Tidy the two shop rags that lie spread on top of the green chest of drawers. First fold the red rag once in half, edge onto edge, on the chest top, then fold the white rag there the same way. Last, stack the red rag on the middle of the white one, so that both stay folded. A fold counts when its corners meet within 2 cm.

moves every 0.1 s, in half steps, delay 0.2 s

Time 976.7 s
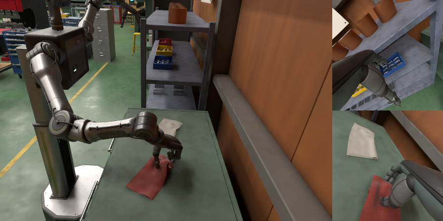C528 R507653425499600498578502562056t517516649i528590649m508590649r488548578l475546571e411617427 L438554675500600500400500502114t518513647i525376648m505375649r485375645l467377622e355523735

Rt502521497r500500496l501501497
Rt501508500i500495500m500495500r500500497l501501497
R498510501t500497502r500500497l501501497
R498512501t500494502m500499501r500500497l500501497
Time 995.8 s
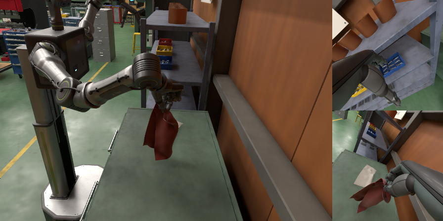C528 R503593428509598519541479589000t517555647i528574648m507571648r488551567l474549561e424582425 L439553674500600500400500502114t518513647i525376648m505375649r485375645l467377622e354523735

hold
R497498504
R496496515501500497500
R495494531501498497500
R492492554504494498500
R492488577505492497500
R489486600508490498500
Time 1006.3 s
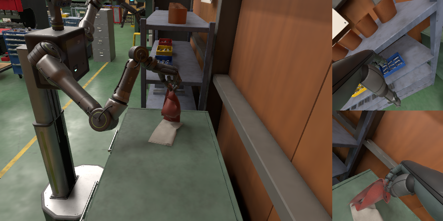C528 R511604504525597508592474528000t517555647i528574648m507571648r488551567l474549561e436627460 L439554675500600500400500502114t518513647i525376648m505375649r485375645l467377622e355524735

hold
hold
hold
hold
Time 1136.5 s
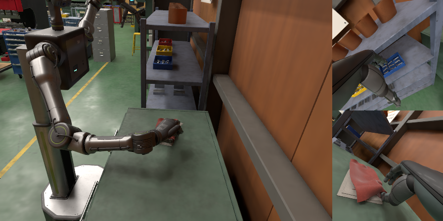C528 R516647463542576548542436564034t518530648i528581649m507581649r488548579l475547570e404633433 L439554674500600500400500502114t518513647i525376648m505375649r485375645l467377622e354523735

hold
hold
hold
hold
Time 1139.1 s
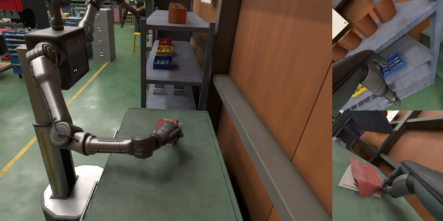C528 R516649459543577548542436564000t517548649i529559649m508557649r488548575l475547567e405632433 L439554674500600500400500502114t518513647i525376648m505375649r485375645l467377622e355523735

Rr500501497l500500497
Rr500501497
Rr500501497l500501497
Rr500501497
Rl500501498
Rr499501498l500501499
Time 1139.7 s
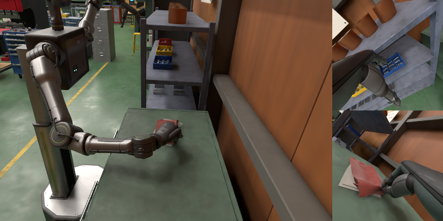C528 R516649459543577548542436564000t517548649i529559649m508556649r489549569l475549562e405632433 L439554674500600500400500502114t518513647i525376648m505375649r485375645l467377622e355523735

Rr499502499
hold
Rr500502499
hold
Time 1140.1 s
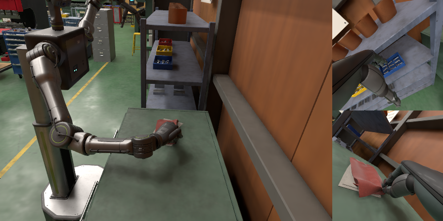C528 R516649459543577548542436564000t517548649i529559649m508556649r488550567l474550561e405632433 L439554674500600500400500502114t518513647i525376648m505375649r485375645l467377622e355523735

hold
hold
hold
hold
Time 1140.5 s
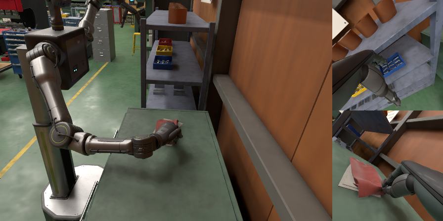C528 R516649459543577548542436564000t517548649i529559650m508557649r488551566l474550561e405632433 L439554674500600500400500502114t518513647i525376648m505375649r485375645l467377622e355523735

hold
hold
hold
hold
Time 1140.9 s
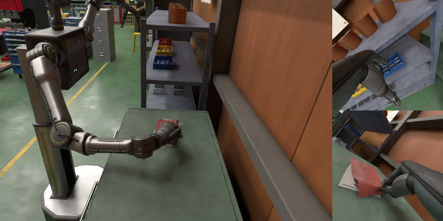C528 R516649459543577548542436564000t517548649i529560650m508557649r488551566l474550561e405632433 L439554674500600500400500502114t518513647i525376648m505375649r485375645l467377622e355523735

hold
hold
hold
hold
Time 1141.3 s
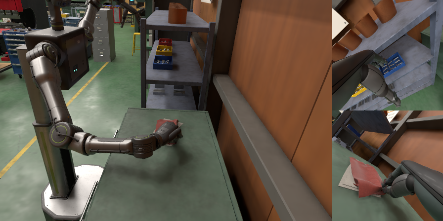C528 R516649459543577548542436564000t517549649i529560650m508557649r488551566l474550561e405632433 L439554674500600500400500502114t518513647i525376648m505375649r485375645l467377622e355523735

hold
hold
hold
hold
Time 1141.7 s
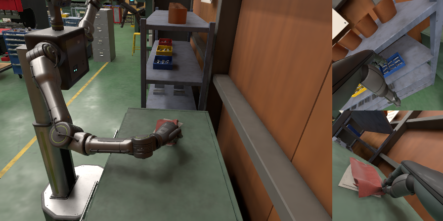C528 R516649459543577548542436564000t517549649i529560650m508557649r488551566l474550561e405632433 L439554674500600500400500502114t518513647i525376648m505375649r485375645l467377622e355523735

hold
hold
hold
hold
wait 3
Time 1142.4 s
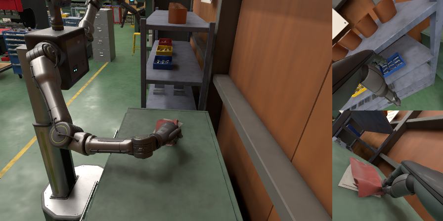C528 R516649459543577548542436564000t517549649i529560650m508557649r488551566l474550561e405632433 L439554674500600500400500502114t518513647i525376648m505375649r485375645l467377622e355523735

hold
hold
hold
hold
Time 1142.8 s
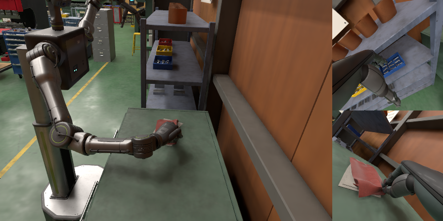C528 R516649459543577548542436564000t518549649i529560650m508557649r488551566l474550561e405632433 L439554674500600500400500502114t518513647i525376648m505375649r485375645l467377622e355523735

hold
hold
hold
hold
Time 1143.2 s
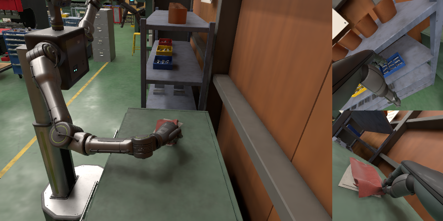C528 R516649459543577548542436564000t518549649i529560650m508557649r488551566l474550561e405632433 L439554674500600500400500502114t518513647i525376648m505375649r485375645l467377622e355523735

hold
hold
hold
hold
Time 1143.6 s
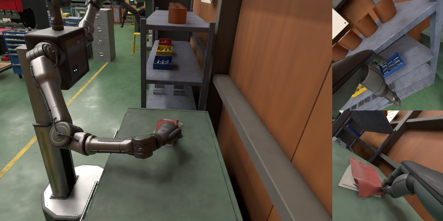C528 R516649459543577548542436564000t518549649i529560650m508557649r488551566l474550561e405632433 L439554674500600500400500502114t518513647i525376648m505375649r485375645l467377622e355523735

hold
hold
hold
hold
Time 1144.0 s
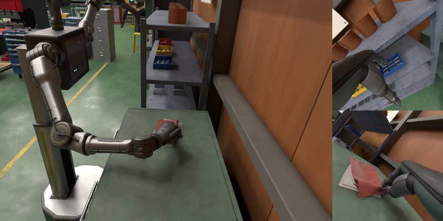C528 R516649459543577548542436564000t518549649i529560650m508557649r488551566l474550561e405632433 L439554674500600500400500502114t518513647i525376648m505375649r485375645l467377622e355523735

hold
hold
hold
hold
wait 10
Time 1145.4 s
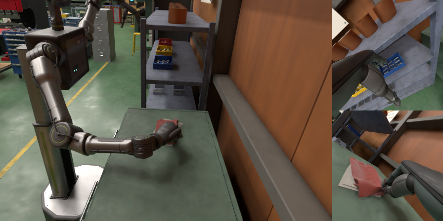C528 R516649459543577548542436564000t518549649i529560650m508557649r488551566l474550561e405632433 L439554674500600500400500502114t518513647i525376648m505375649r485375645l467377622e355523735

hold
hold
hold
hold
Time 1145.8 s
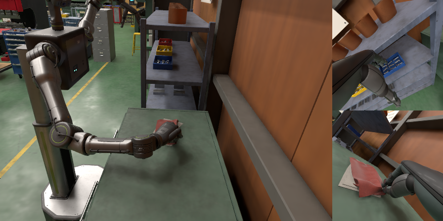C528 R516649459543577548542436564000t518549649i529560650m508557649r488551566l474550561e405632433 L439554674500600500400500502114t518513647i525376648m505375649r485375645l467377622e355523735

hold
hold
hold
hold
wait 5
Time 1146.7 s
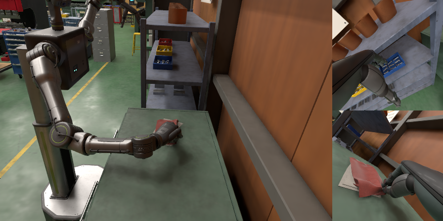C528 R516649459543577548542436564000t518549649i529560650m508557649r488551566l474550561e405632433 L439554674500600500400500502114t518513647i525376648m505375649r485375645l467377622e355523735

hold
hold
hold
hold
hold
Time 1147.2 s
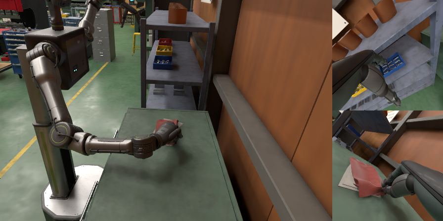C528 R516649459543577548542436564000t518549649i529560650m508557649r488551566l474550561e405632433 L439554674500600500400500502114t518513647i525376648m505375649r485375645l467377622e355523735

hold
hold
hold
hold
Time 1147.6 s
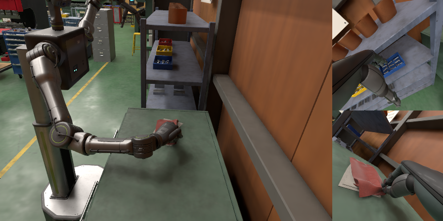C528 R516649459543577548542436564000t518549649i529560650m508557649r488551566l474550561e405632433 L439554674500600500400500502114t518513647i525376648m505375649r485375645l467377622e355523735

hold
hold
hold
hold
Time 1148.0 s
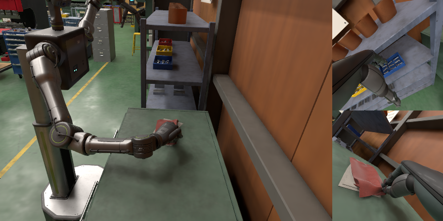C528 R516649459543577548542436564000t518549649i529560650m508557649r488551566l474550561e405632433 L439554674500600500400500502114t518513647i525376648m505375649r485375645l467377622e355523735

hold
hold
hold
hold
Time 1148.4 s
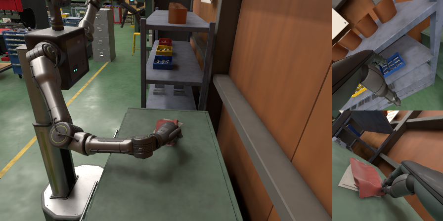C528 R516649459543577548542436564000t518549649i529559650m508556649r488551566l474550561e405632433 L439554674500600500400500502114t518513647i525376648m505375649r485375645l467377622e355523735

hold
hold
hold
hold
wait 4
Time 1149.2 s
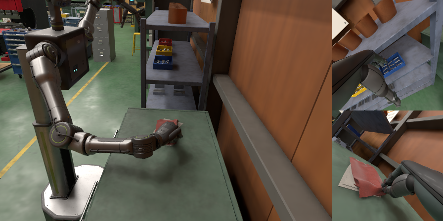C528 R516649459543577548542436564000t518549649i529559650m508556649r488551566l474550561e405632433 L439554674500600500400500502114t518513647i525376648m505375649r485375645l467377622e355523735

hold
hold
hold
hold
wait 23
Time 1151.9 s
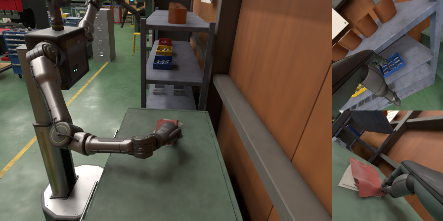C528 R516649459543577548542436564000t518549649i529559649m508556649r488551566l474550561e405632433 L439554674500600500400500502114t518513647i525376648m505375649r485375645l467377622e355523735

Rt501517494
hold
hold
hold
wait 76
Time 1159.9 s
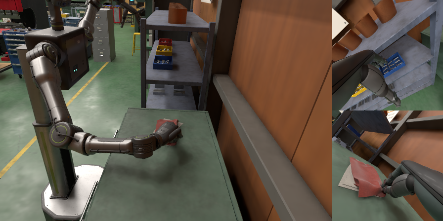C528 R516649459543577548542436564000t518549648i528558649m508557649r488551566l474550561e405632433 L439554674500600500400500502114t518513647i525376648m505375649r485375645l467377622e355523735

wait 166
R499496503
R501494506t501511496i499497499m499499498r500499502l501499501
R502490508t500496499i502510501m501512501r500498505l501498503
R502490508t500482500i500521501m500518501r500499507l501496507
R502490508t499480501i501518501m501523502r500498509l500498505
R500494504t500485500i499515499m499514499l500499504
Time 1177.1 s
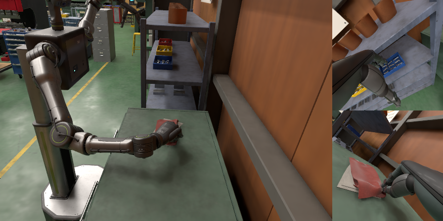C528 R517648460543577548542436564000t518550648i529560650m507560649r488550569l475549562e405632433 L439553674500600500400500502114t518513647i525376648m505375649r485375645l467377622e355523735

R493498490502500499500r500498504l500500502
R484502475i499503499r500500502l501500502
R475494456t500499500m500501500l501500502
R469482448l500500502
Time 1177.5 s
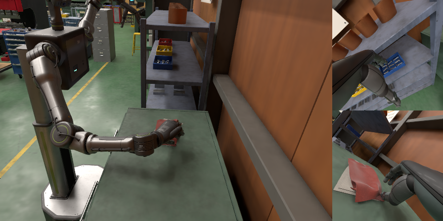C528 R517647461543576548542436564032t518531648i528580649m507581649r488548578l474546568e405632433 L439554674500600500400500502114t518513647i525376648m505375649r485375645l467377622e355523735

R456466454500508500500
R443458467500518500500
R434460491500526500500
R430468511500532500500
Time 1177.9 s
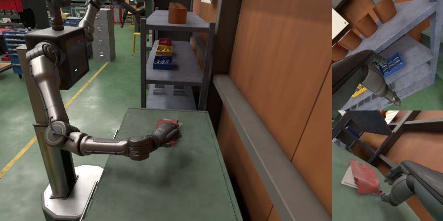C528 R513646453543576549543435563034t518530648i528581649m507582649r488548579l474546570e401629429 L439553674500600500400500502114t518513647i525376648m505375649r485375645l467377622e355524735

R429480531502536499500
R429488542502538499500
R434492544502536499500
R440492541501532497500
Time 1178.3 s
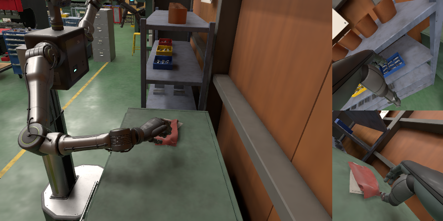C528 R502640452550577540553436555034t518530648i528581649m507582649r488548579l474546571e381628419 L439553674500600500400500502114t518513647i525376648m505375649r485375645l467377622e355524735

R446494536501528497500
R454498535502524499500
R463500535502522499500
R470502534500520500500
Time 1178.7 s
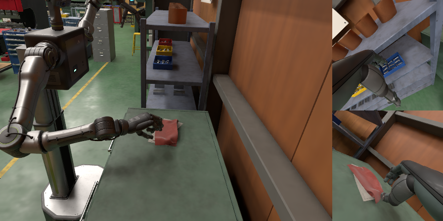C528 R492639459558576529563436543034t518530648i528581649m507582649r488548579l474546571e364627415 L439554675500600500400500502114t518513647i525376648m505375649r485375645l467377622e354523735

R473506537500520500500
R476512542500520500500
R478516548502522499500
R482516546500520500500
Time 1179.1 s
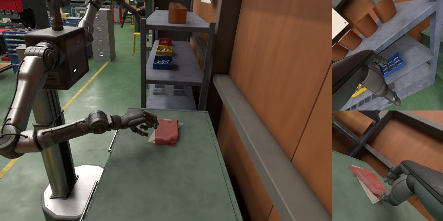C528 R487640464561576521568436535034t518530648i528581649m507582649r488548579l474546571e358630416 L439554674500600500400500502114t518513647i525376648m505375649r485375645l467377622e354523735

R485514538499518498500
R491508524499512498500
R494504511
hold
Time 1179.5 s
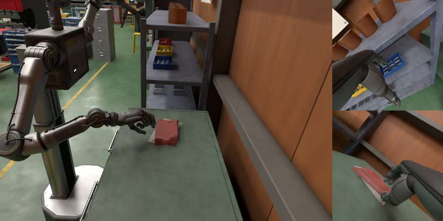C528 R484643471563576514572435526034t518530648i528581649m507582649r488548579l474546571e356641424 L439554675500600500400500502114t518513647i525376648m505375649r485375645l467377622e354523735

hold
hold
R498500490499506498500
R498502477496514497500
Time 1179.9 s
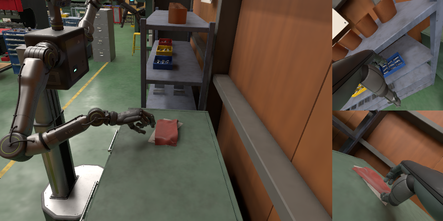C528 R484644472564576513572435524034t518530648i528581649m507582649r488548579l474546571e356644426 L439554675500600500400500502114t518513647i525376648m505375649r485375645l467377622e354523735

R498504459493526494500
R499506445492534493500
R501508440491538491500
R501510440491538491500
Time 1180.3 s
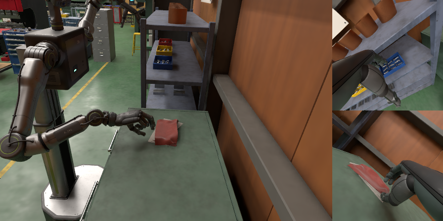C528 R484644468566575505573434519034t518530648i528581649m507582649r488548579l474546571e355645427 L439554675500600500400500502114t518513647i525376648m505375649r485375645l467377622e354523735

R500508449492532493500
R500504462493526494500
R498502477
R499500489
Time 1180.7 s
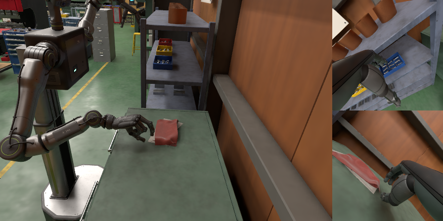C528 R485646458569572489573432507034t518530648i528581649m507582649r488548579l474546571e352648430 L439554675500600500400500502114t518513647i525376648m505375649r485375645l467377622e354523735

hold
hold
hold
R496492515
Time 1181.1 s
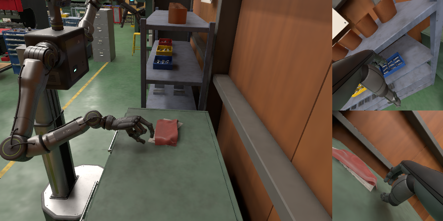C528 R485646455569571484572431505034t518530648i528581649m507582649r488548579l474546571e352650432 L439554675500600500400500502114t518513647i525376648m505375649r485375645l467377622e354523735

R494484534
R490474560499500498500
R489470576
R496472586500496504500
R507478590503488512500
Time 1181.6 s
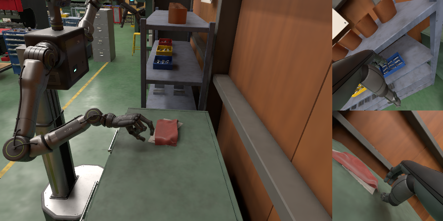C528 R484644460569571484572431505034t518530648i528581649m507582649r488548579l474546571e354653435 L439554674500600500400500502114t518513647i525376648m505375649r485375645l467377622e354523735

R520488594506482522500
R531494598506476528500
R535498603506474531500
R535498603506472531500
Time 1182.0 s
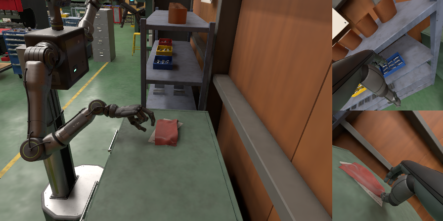C528 R485641475566574488575434508034t518530648i528581649m507582649r488548579l474546571e364662447 L439554675500600500400500502114t518513647i525376648m505375649r485375645l467377622e354523735

R532502596506476528500
R529504586504480522500
R526510574502488514500
R524514566
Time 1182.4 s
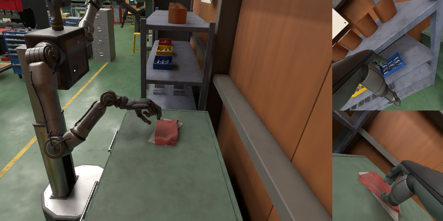C528 R491641492553585499583448517034t518530648i528581649m507582649r488548579l474546571e383665458 L439554675500600500400500502114t518513647i525376648m505375649r485375645l467377622e354523735

R518516553
R514514540
R507508523
hold
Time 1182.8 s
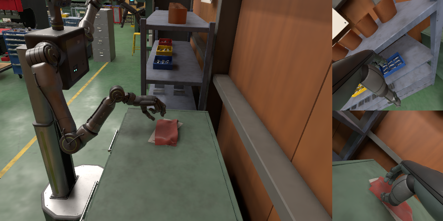C528 R496644504548588502586453521034t518530648i528581649m507582649r488548579l474546571e392668473 L439554675500600500400500502114t518513647i525376648m505375649r485375645l467377622e355523735

hold
hold
hold
hold
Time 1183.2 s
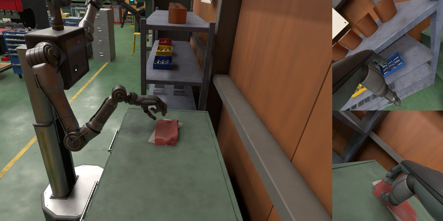C528 R497645508548588502586453521034t518530648i528581649m507582649r488548579l474546571e393670479 L439554675500600500400500502114t518513647i525376648m505375649r485375645l467377622e354523735

hold
hold
R498500496
hold
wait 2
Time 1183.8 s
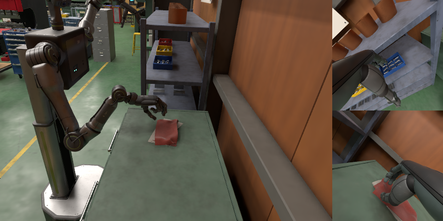C528 R497645508548588502586453521034t518530648i528581649m507582649r488548579l474546571e393670479 L439554675500600500400500502114t518513647i525376648m505375649r485375645l467377622e354523735

hold
R503500505
R507502514
R510506522503500501500
R512508525
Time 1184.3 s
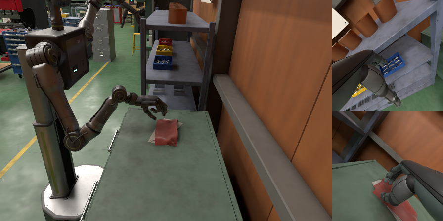C528 R497645508548588502586453521034t518530648i528581649m507582649r488548579l474546571e393670479 L439554675500600500400500502114t518513647i525376648m505375649r485375645l467377622e354523735

R511512519
R506512513
R502510504
hold
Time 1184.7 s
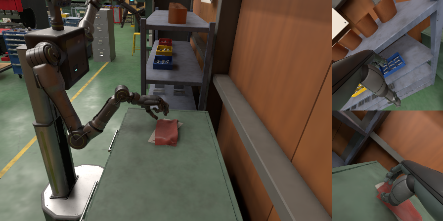C528 R499647512547588503586453521034t518530648i528581649m507582649r488548579l474546571e394671486 L439554675500600500400500502114t518513647i525376648m505375649r485375645l467377622e354523735

hold
hold
hold
hold
R497500499
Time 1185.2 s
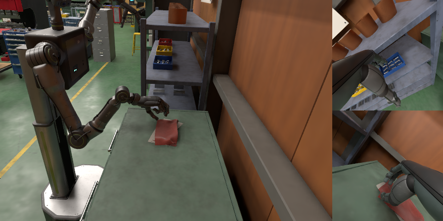C528 R500648512547588503586453521034t518530648i528581649m507582649r488548579l474546571e394672487 L439554675500600500400500502114t518513647i525376648m505375649r485375645l467377622e354523735

R497502499499498498500
R497504499
R497504499
R497504499500500500500
R497506499
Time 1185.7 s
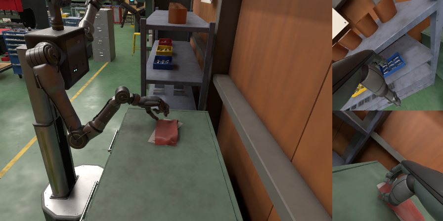C528 R500649513548588503585453521034t518530648i528581649m507582649r488548579l474546571e393672487 L439554675500600500400500502114t518513647i525376648m505375649r485375645l467377622e354523735

R498506496
R498506496
R498504496
R496504497
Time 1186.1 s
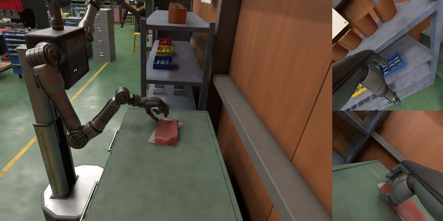C528 R500650513548588503586453521034t518530648i528581649m507582649r488548579l474546571e392672488 L439554675500600500400500502114t518513647i525376648m505375649r485375645l467377622e354523735

R497504499
R499506498
R499498498
hold
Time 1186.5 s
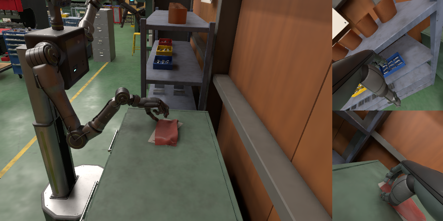C528 R500650513548588503586453521033t518531648i528581649m507582649r488548579l474546571e392673488 L439554675500600500400500502114t518513647i525376648m505375649r485375645l467377622e354523735

hold
Rt500498501
hold
hold
